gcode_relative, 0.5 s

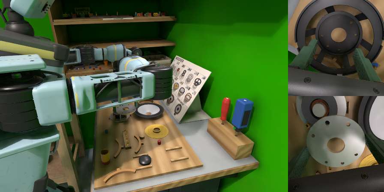R 427 24 95, -1 0 -100, 98 -19 -1, 103. L 669 283 95, 1 0 -100, -100 -2 -1, 68. Base. Camera 72 -657 505, 52 75 -42, 81 -58 -3

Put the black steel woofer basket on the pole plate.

T1 G91 G1 X-10.1 Y60.3 Z-13.3 A0.3 B0.1 C-14.7 S93.2
